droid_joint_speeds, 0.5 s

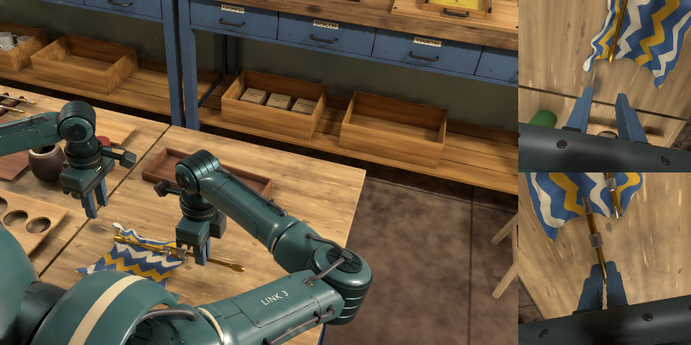R joints 69 34 -79 101 73 -92 -25, 444 -123 68, 0 0 -100, 100 1 0, 7. L joints 64 30 -68 95 68 -100 -31, 475 127 87, 0 0 -100, -100 0 0, 30. Torso joints 387. Base. Camera -148 -415 816, 74 23 -63, 33 -94 4

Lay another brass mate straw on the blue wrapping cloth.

[0.06, -0.39, -0.06, -0.23, -0.01, -0.02, 0.16, 0.96, 0.00, 0.00, 0.00, 0.00, 0.00, 0.00, 0.00, 0.73, 0.000, 0.000, 0.000, 0.000]
